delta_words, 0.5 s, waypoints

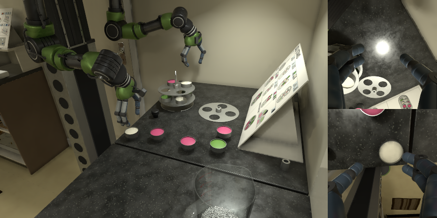R -154 410 709, 1 100 1, -44 1 -90, 66, tips 0 -42 145, 12 41 147, -12 41 147. L 129 340 1115, 0 100 0, 94 0 33, 59, tips 0 39 145, 12 -37 146, -12 -38 146. Base. Camera 1353, -4 48 88, 100 7 0

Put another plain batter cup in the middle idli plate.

R left 6 down 45 near 16 tipnear 1 close 1t500501500i500500500m500500500 L right 0 tipaway 0 close 1t500500500i500500500m500501500 B500500500
